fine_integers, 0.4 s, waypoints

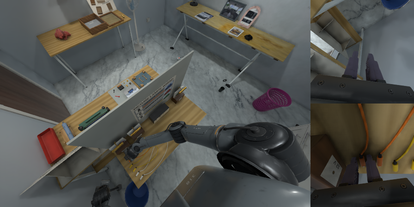R 339 141 19, 14 36 -92, -99 -3 -17, 22. L 281 348 103, 23 25 -94, -73 68 0, 22. Base. Camera 207 -40 979, 33 -28 -90, -65 -76 0
33944,14128,1907,-20184,18921,1991,2203,28105,34755,10301,-11272,25796,1983,2198,0,0,0

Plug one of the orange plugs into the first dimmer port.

34012,14069,1708,-20203,18908,1870,2,28106,34785,10337,-11273,25797,1983,2198,5,-20,0
